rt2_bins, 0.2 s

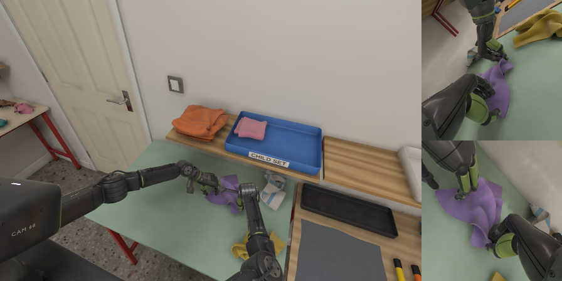R 599 -241 28, -24 -4 -97, 95 17 -24, 0, tips 13 37 125, 17 51 125, 4 47 125, -13 47 122, -28 49 109. L 608 -88 47, 3 -6 -100, -47 88 -7, 33, tips 15 -23 124, 21 -70 125, 4 -71 125, -13 -72 122, -28 -74 109. Base. Camera 65 -306 923, 69 28 -67, 38 -92 0

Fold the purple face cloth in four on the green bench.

0 128 128 128 128 128 128 255 128 128 128 128 128 128 128 128 128 128 128 128 128 128 128 129 128 124 128 128 126 167 128 128 128 128 128 128 128 128 128 128 128 128 128 128 128 128 128 128
